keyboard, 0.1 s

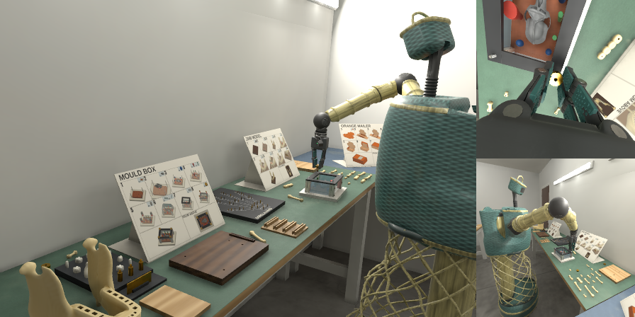R 443 499 2112, 0 100 0, -90 0 44, 20. Base. Camera 1487, 1 22 97, 100 -4 0

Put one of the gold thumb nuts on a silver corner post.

> f2 w1 x20
